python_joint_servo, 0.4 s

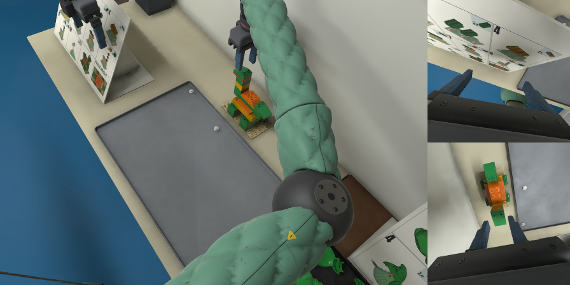R joints 83 9 -80 65 -100 95 -28, 935 99 979, 0 0 -100, -99 13 0, 40. L joints 67 73 -63 114 85 -97 40, 671 465 996, 0 0 -100, 0 -100 0, 110. Torso joints 666. Camera 383 -284 1594, 41 35 -84, 71 -70 5
right.servo_j([1.457, 0.158, -1.402, 1.132, -1.741, 1.652, -0.482])
right.gripper.move(0.040)
left.servo_j([1.173, 1.269, -1.108, 1.994, 1.491, -1.687, 0.692])
left.gripper.move(0.110)
torso.move(0.666)

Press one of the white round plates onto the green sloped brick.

right.servo_j([1.442, 0.227, -1.395, 1.306, -1.740, 1.668, -0.562])
left.servo_j([1.173, 1.268, -1.108, 1.993, 1.491, -1.689, 0.692])
